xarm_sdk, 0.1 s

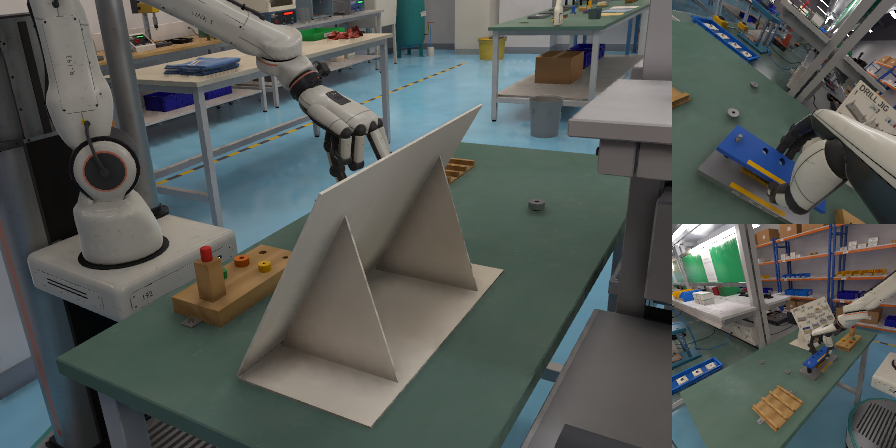R 415 304 81, 7 1 -100, 100 3 7, 50, tips 21 29 176, 34 100 178, 9 101 177, -14 61 79, -31 60 72. Base. Camera 1080 -645 465, -57 73 -37, 81 59 -7
arm.set_servo_cartesian([414.9, 303.9, 80.6, 176.1, -0.2, 92.0])
arm.set_gripper_position(313)
arm.move_thumb(21.0, 29.0, 176.3)
arm.move_index(33.6, 100.1, 178.4)
arm.move_middle(9.1, 100.9, 177.5)
arm.move_ring(-14.0, 60.9, 79.0)
arm.move_little(-31.3, 59.7, 71.7)
base.move(0.0, 0.0, 0.0)

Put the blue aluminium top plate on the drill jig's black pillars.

arm.set_servo_cartesian([414.8, 303.8, 79.9, 176.1, -0.2, 92.0])
arm.set_gripper_position(306)
arm.move_thumb(20.9, 28.0, 176.3)
arm.move_index(33.6, 100.2, 178.3)
arm.move_middle(9.2, 101.0, 177.5)
arm.move_ring(-14.3, 60.6, 79.5)
arm.move_little(-30.8, 59.7, 71.7)
base.move(0.0, -0.1, 0.0)
